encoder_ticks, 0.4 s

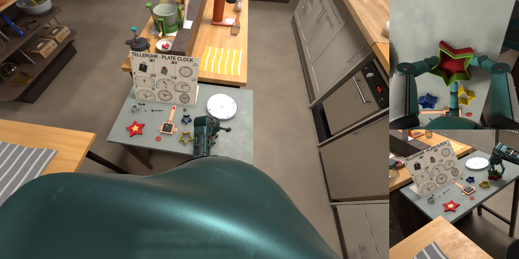R joints -20 8 92 -27 -70 -136, 472 91 44, 0 0 -100, -93 37 0, 68, tips 0 -42 153, 37 21 153, -37 21 153. Torso joints 811. Base. Camera 90 24 837, 44 18 -88, 38 -93 0
1825,2139,3098,1744,1250,499,68,0,-42,153,37,21,153,-37,21,153,811,0,0,2048

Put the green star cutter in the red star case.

1825,2142,3105,1747,1240,490,77,0,-48,153,42,24,152,-41,24,152,811,0,0,2048
